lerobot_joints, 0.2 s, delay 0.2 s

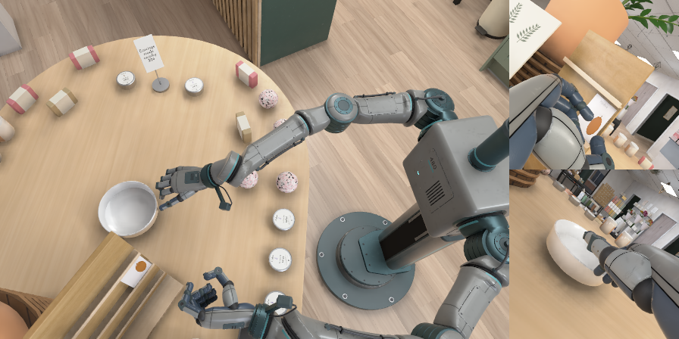R joints 98 7 83 36 -105 -59 66, 830 -90 56, 33 -5 -94, 93 -13 34, 0, tips 65 96 80, 22 95 117, 5 93 116, -13 99 117, -32 89 100. L joints 93 45 110 65 -66 -26 60, 774 182 293, 43 -90 -13, -90 -40 -20, 7, tips 17 -29 104, 18 -66 105, 6 -36 87, -9 -31 78, -19 -32 71. Torso joints 844. Camera 680 315 1037, -7 -42 -90, -99 16 0
{"right_j1.pos": 98.4, "right_j2.pos": 7.4, "right_j3.pos": 82.8, "right_j4.pos": 36.2, "right_j5.pos": -104.7, "right_j6.pos": -58.8, "right_j7.pos": 66.4, "right_grip.pos": 0, "right_thumb_x.pos": 64.7, "right_thumb_y.pos": 95.9, "right_thumb_z.pos": 80.0, "right_index_x.pos": 21.8, "right_index_y.pos": 94.9, "right_index_z.pos": 117.4, "right_middle_x.pos": 4.5, "right_middle_y.pos": 92.6, "right_middle_z.pos": 115.9, "right_ring_x.pos": -12.7, "right_ring_y.pos": 98.8, "right_ring_z.pos": 117.4, "right_little_x.pos": -31.8, "right_little_y.pos": 89.2, "right_little_z.pos": 100.0, "left_j1.pos": 93.4, "left_j2.pos": 44.7, "left_j3.pos": 110.3, "left_j4.pos": 65.0, "left_j5.pos": -66.4, "left_j6.pos": -26.0, "left_j7.pos": 59.6, "left_grip.pos": 8, "left_thumb_x.pos": 17.4, "left_thumb_y.pos": -28.7, "left_thumb_z.pos": 103.7, "left_index_x.pos": 17.8, "left_index_y.pos": -66.3, "left_index_z.pos": 105.3, "left_middle_x.pos": 6.2, "left_middle_y.pos": -36.1, "left_middle_z.pos": 86.7, "left_ring_x.pos": -9.0, "left_ring_y.pos": -31.0, "left_ring_z.pos": 78.1, "left_little_x.pos": -18.8, "left_little_y.pos": -31.9, "left_little_z.pos": 70.7, "t1.pos": 844.1}

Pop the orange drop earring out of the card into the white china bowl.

{"right_j1.pos": 98.1, "right_j2.pos": 7.4, "right_j3.pos": 82.4, "right_j4.pos": 35.8, "right_j5.pos": -105.5, "right_j6.pos": -56.7, "right_j7.pos": 65.3, "right_grip.pos": 0, "right_thumb_x.pos": 64.6, "right_thumb_y.pos": 95.8, "right_thumb_z.pos": 79.5, "right_index_x.pos": 21.8, "right_index_y.pos": 102.3, "right_index_z.pos": 117.5, "right_middle_x.pos": 4.5, "right_middle_y.pos": 92.4, "right_middle_z.pos": 115.9, "right_ring_x.pos": -13.9, "right_ring_y.pos": 108.9, "right_ring_z.pos": 116.3, "right_little_x.pos": -33.1, "right_little_y.pos": 95.9, "right_little_z.pos": 99.0, "left_j1.pos": 91.6, "left_j2.pos": 43.4, "left_j3.pos": 111.2, "left_j4.pos": 63.5, "left_j5.pos": -66.2, "left_j6.pos": -22.6, "left_j7.pos": 57.1, "left_grip.pos": 8, "left_thumb_x.pos": 17.2, "left_thumb_y.pos": -28.6, "left_thumb_z.pos": 103.3, "left_index_x.pos": 17.3, "left_index_y.pos": -66.0, "left_index_z.pos": 105.4, "left_middle_x.pos": 6.1, "left_middle_y.pos": -36.2, "left_middle_z.pos": 87.2, "left_ring_x.pos": -8.3, "left_ring_y.pos": -30.7, "left_ring_z.pos": 78.0, "left_little_x.pos": -17.7, "left_little_y.pos": -32.2, "left_little_z.pos": 70.9, "t1.pos": 844.1}
